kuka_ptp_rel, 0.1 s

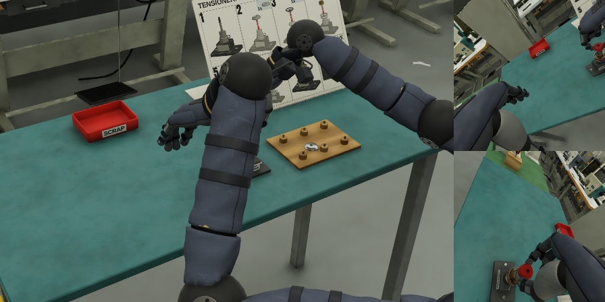R joints 82 2 -41 47 61 -82 -20, 701 0 113, 0 0 -100, 60 80 0, 11, tips 16 29 124, 16 64 125, 7 45 62, -10 43 56, -22 42 51. L joints 81 37 -34 100 55 -115 37, 562 241 228, 0 0 -100, -100 0 0, 96, tips 15 12 123, 21 -106 124, 4 -106 125, -13 -107 122, -28 -104 102. Torso joints 549. Base. Camera -95 804 852, 60 -56 -58, -67 -74 3

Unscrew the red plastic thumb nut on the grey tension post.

R: GRIP(11.7)
R: SET_thumb({thumb_x -0.4, thumb_y -13.9, thumb_z 3.5})
R: SET_index({index_x -1.8, index_y 12.5, index_z 3.7})
